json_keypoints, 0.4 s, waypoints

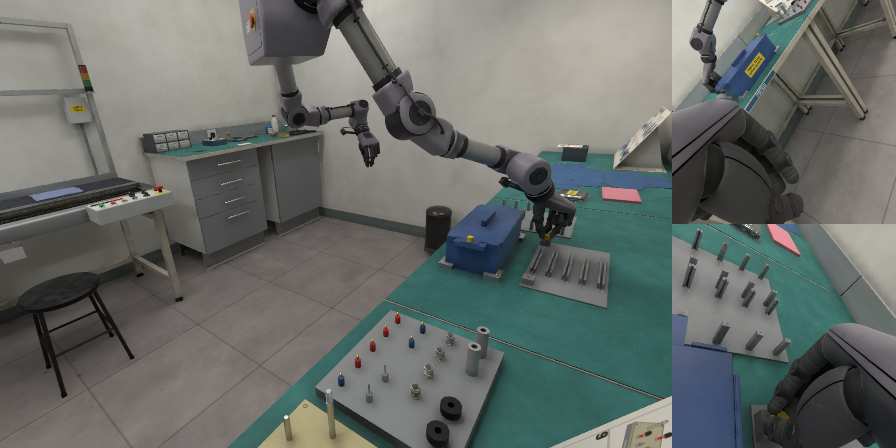R 565 -416 38, 5 0 -100, 100 -5 5, 3, tips 16 36 123, 21 52 124, 5 57 125, -11 40 61, -27 38 55. L 407 324 133, 5 -9 -99, 10 99 -9, 8, tips 15 -35 124, 21 -58 125, 5 -58 125, -11 -40 66, -27 -38 59. Base. Camera -273 -985 427, 34 87 -36, 92 -39 -6
{"right": {"points": [559.4, -416.2, 157.4, 553.7, -415.8, 36.9, 577.0, -416.9, 38.1], "thumb": [15.8, 36.0, 123.4], "index": [20.8, 51.5, 123.8], "middle": [5.0, 57.1, 125.3], "ring": [-11.4, 40.3, 61.1], "little": [-27.1, 37.6, 55.3]}, "left": {"points": [401.9, 335.3, 252.5, 408.9, 337.8, 131.9, 406.1, 310.2, 134.4], "thumb": [15.0, -35.4, 124.2], "index": [21.5, -58.5, 125.0], "middle": [5.0, -58.3, 125.4], "ring": [-11.3, -40.1, 65.6], "little": [-27.1, -37.6, 59.2]}, "base": [0.0, 0.0, 0.000]}

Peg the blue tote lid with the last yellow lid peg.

{"right": {"points": [560.2, -415.9, 170.3, 556.2, -415.5, 49.9, 576.1, -416.5, 50.9], "thumb": [15.7, 50.0, 118.8], "index": [20.8, 46.4, 122.8], "middle": [5.0, 46.1, 120.2], "ring": [-11.5, 41.3, 56.5], "little": [-27.2, 38.8, 52.2]}, "left": {"points": [401.9, 335.4, 252.5, 408.9, 338.0, 132.0, 406.0, 310.2, 134.4], "thumb": [14.7, -35.9, 124.2], "index": [21.3, -58.5, 125.0], "middle": [5.0, -58.4, 125.4], "ring": [-11.4, -40.1, 65.7], "little": [-27.6, -37.5, 58.8]}, "base": [0.0, 0.1, 0.000]}
